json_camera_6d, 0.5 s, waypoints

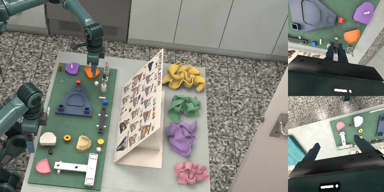R -371 133 1546, -10 66 75, 6 -75 66, 110. L -218 -122 1979, -9 66 75, 5 -75 66, 13. Base. Camera 1543, 10 -66 -75
{"right": {"position": [-0.371, 0.133, 1.546], "rotation": [-0.993, -0.112, -0.036, 0.060, -0.746, 0.664], "gripper": 0.110}, "left": {"position": [-0.218, -0.122, 1.979], "rotation": [-0.994, -0.101, -0.037, 0.051, -0.747, 0.663], "gripper": 0.013}, "base": [0.000, 0.000, 0.000]}

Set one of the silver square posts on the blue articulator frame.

{"right": {"position": [-0.371, 0.133, 1.546], "rotation": [-0.993, -0.112, -0.035, 0.060, -0.745, 0.664], "gripper": 0.110}, "left": {"position": [-0.327, -0.024, 1.880], "rotation": [-0.994, -0.104, -0.042, 0.050, -0.746, 0.664], "gripper": 0.000}, "base": [0.000, 0.000, 0.000]}
